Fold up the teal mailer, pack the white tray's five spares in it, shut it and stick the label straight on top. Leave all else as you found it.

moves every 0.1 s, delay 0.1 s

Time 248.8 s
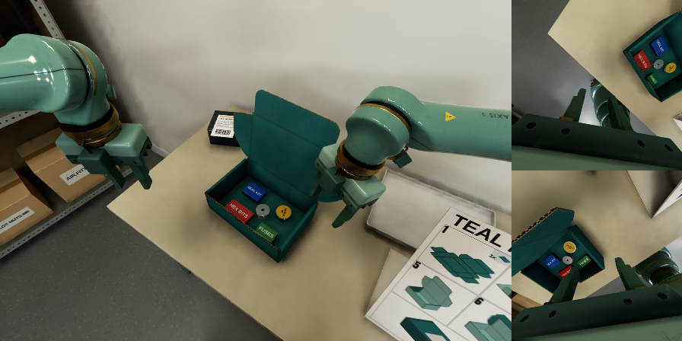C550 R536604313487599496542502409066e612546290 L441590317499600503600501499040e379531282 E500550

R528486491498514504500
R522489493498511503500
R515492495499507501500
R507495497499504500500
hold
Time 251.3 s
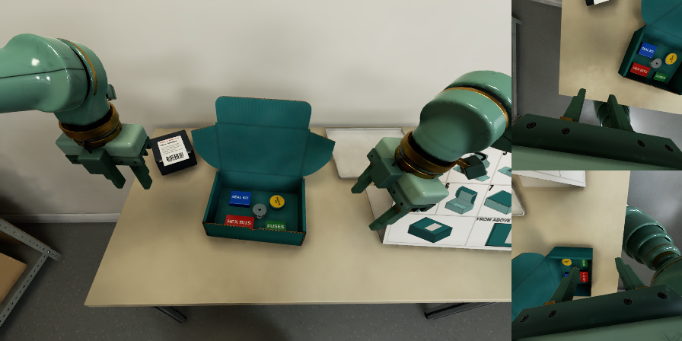C550 R550596309480598497518501402066e626544275 L441590317499600503600501499040e380531282 E500550

B501523472
B500514482
hold
hold
hold
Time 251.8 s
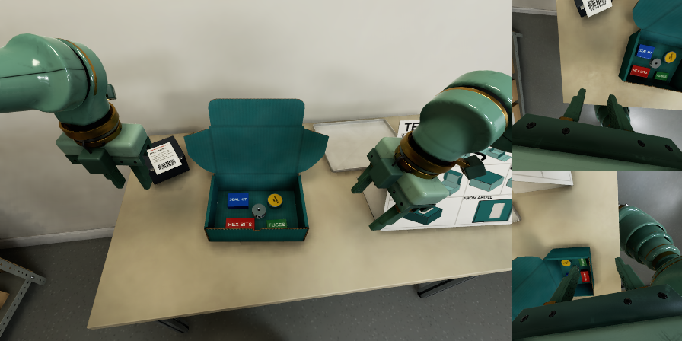C550 R550596309480598497518501402066e626544275 L441591317499600503600501499040e380531282 E500550

hold
hold
L501499504500504499500
L503497509500508498500
L503496514501512498500
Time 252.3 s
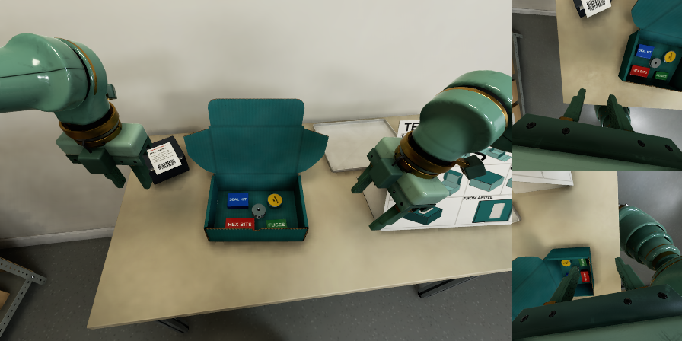C550 R550596309480598497518501402066e626544275 L441590319500600503600500495040e380532282 E500550

L503495517501516497500
L504494519501518496500
L504495519501518497500
L504495518501517497500
L505494518501517496500
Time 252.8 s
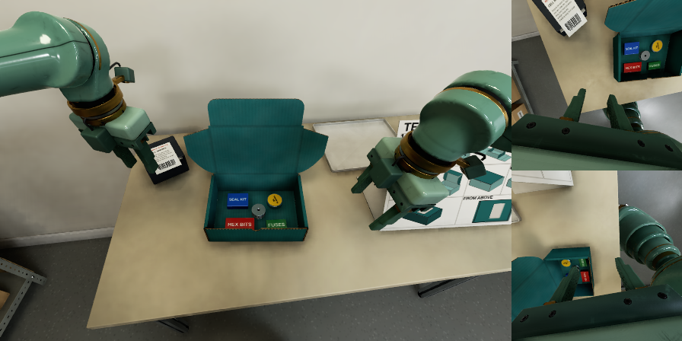C550 R550596309480598497518501402066e626544275 L443588328506600503595495468040e382533285 E500550

L506494519502517496500
L505494520502517497500
L505494519501518497500
L505494519501518497500
L504494519502517496500
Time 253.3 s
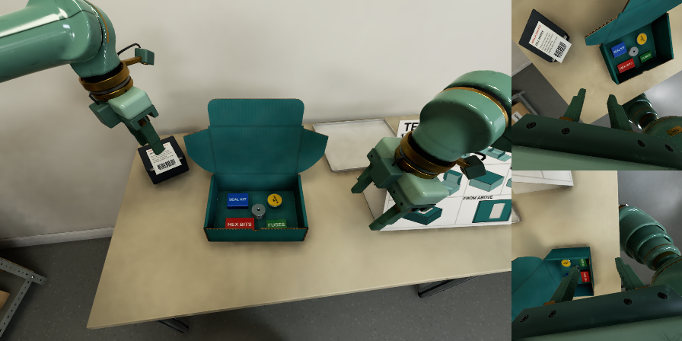C550 R550596309480598497518501402066e626544275 L446585339514599501578490439040e386536289 E500550

L504494519502517496500
L503494518501517497500
L503494517501517497500
L505494518501517497500
L505494518501517497500
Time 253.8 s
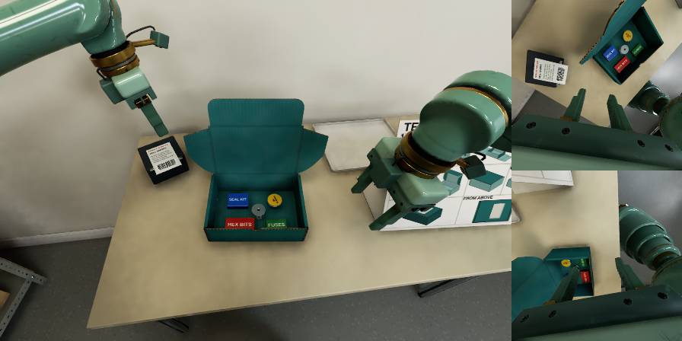C550 R550596309480598497518501402066e626544275 L449582350520598497553487416040e393537295 E500550

L504494519502517497500
L504494519502518496500
L506494519502518496500
L509495518501517497500
L519496515501514498500
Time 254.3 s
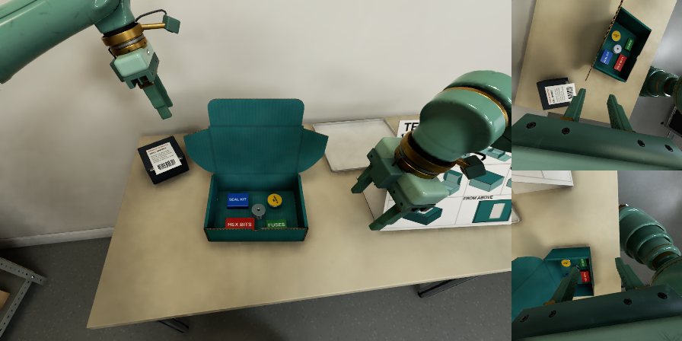C550 R550596309480598497518501402066e626544275 L452579361525596491521485403040e405538302 E500550

L530498513502512498500
L537502508502507499500
L541506502
L539507499
L535507499
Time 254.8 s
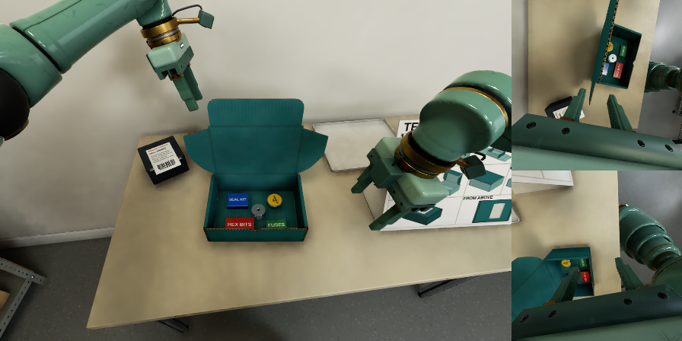C550 R550596309480598497518501402066e625544275 L468580367526596487503486401040e422538308 E500550

L528506499
L520505498
L510502498500500500500
hold
L500499500
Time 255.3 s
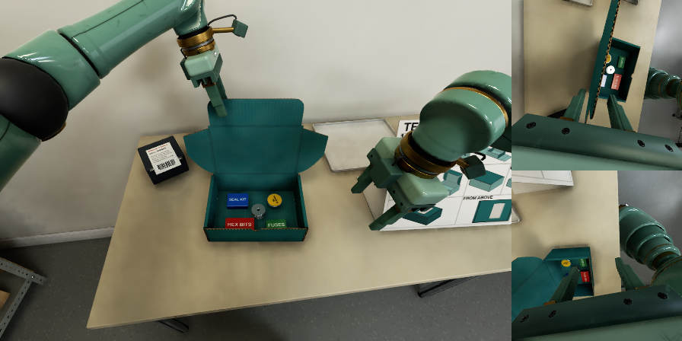C550 R550596309480598497518501402066e625544275 L481583366526596488503486401040e431539310 E500550

hold
L500499500500500500460
L500500501
L501500501
hold
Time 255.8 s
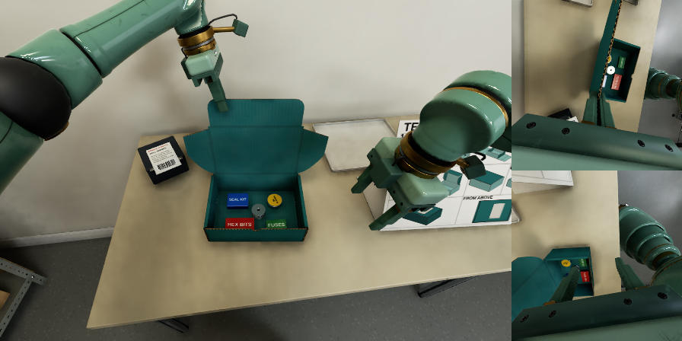C550 R550596309480598497518501402066e626544275 L482583367526596487503486401002e432539310 E500550

L501500500
hold
hold
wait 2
L500500497504499500500
L501499495509499500500
